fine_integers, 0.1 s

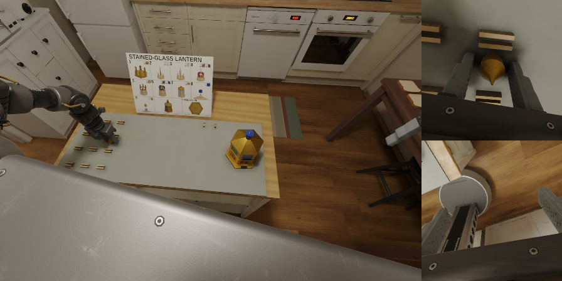R 403 -377 433, 0 0 -100, 0 -100 0, 110. L 407 605 25, 0 0 -100, 5 -100 0, 44. Base. Head 15 59. Camera 116 18 751, 49 13 -86, 26 -97 0
40346,-37718,43308,31407,-15,-1,11000,40719,60454,2454,31394,820,-37,4382,0,0,0,2603,10332

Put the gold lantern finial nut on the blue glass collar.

40342,-37735,43306,31408,-15,2,11000,40718,60454,2502,31399,823,-25,495,-4,0,4,2579,10332
